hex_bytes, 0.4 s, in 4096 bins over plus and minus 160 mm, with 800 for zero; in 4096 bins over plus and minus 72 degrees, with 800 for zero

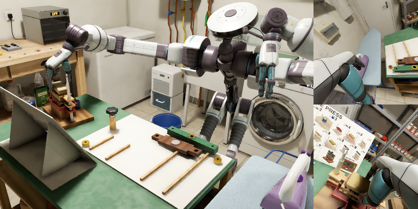R -453 512 1236, -3 100 -3, -77 -4 -63, 30, tips 22 23 153, 22 91 155, 9 56 78. L 412 398 996, 0 100 0, 18 0 98, 119, tips 21 14 152, 30 -130 154, 6 -130 154. Camera 684, 1 44 90, 100 -3 0

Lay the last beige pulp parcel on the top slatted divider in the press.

7FF802846800800800DF7800800800800800800800800800800801800800800800000800800800800800800800800800
